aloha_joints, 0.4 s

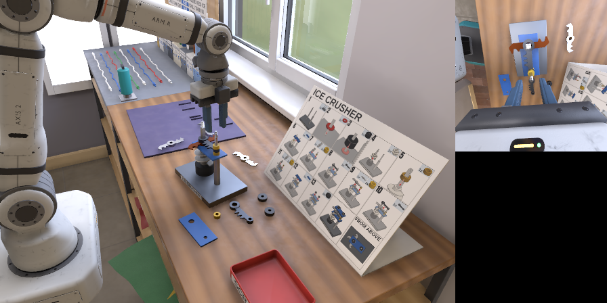R joints -8 9 104 0 67 -97, 514 62 213, 1 0 -100, 97 25 1, 33. Torso joints 405. Camera 266 -694 643, 29 79 -54, 94 -35 0
[-0.135, 0.159, 1.807, 0.001, 1.167, -1.685, 0.30, 0.405]

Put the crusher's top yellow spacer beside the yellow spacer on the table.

[-0.137, 0.196, 1.880, 0.001, 1.057, -1.683, 0.30, 0.405]
